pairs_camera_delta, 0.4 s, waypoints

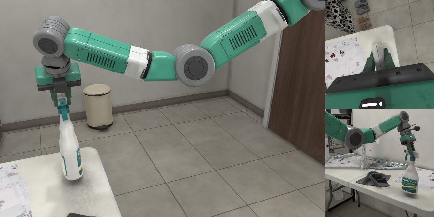R -292 -22 882, -14 66 74, 93 -16 33, 24. Base. Camera 1351, 0 -91 -41

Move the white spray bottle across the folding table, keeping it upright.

position x=-13 y=-14 z=+32 grip=-24 | base forward=+0 left=+0 turn_left=+0.0
